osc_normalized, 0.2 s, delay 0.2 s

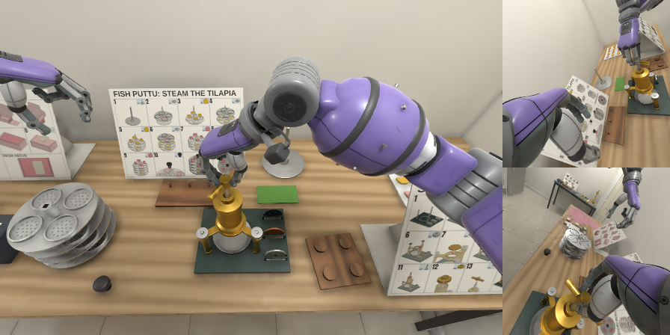R 376 52 277, 0 1 -100, 26 96 1, 16, tips 17 31 124, 24 62 125, 7 61 125, -10 43 55. L 449 356 364, 0 0 -100, -64 77 0, 52, tips 15 -13 125, 24 -80 125, 6 -80 125, -10 -40 66. Base. Head 0 48. Camera 96 0 622, 67 0 -74, 0 -100 0

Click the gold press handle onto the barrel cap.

[0.001, 0.000, -0.010, 0.000, 0.000, 0.000, 0.97, -0.002, -0.088, 0.031, 0.002, 0.029, 0.008, 0.003, 0.057, 0.026, 0.000, 0.000, 0.000, 0.000, 0.000, 0.000, 0.000, 0.000, 0.000, -0.08, 0.000, 0.000, 0.000, 0.000, 0.000, 0.000, 0.000, 0.000, 0.000, 0.000, 0.000, 0.000, 0.000, 0.000, 0.000, 0.000, 0.000]
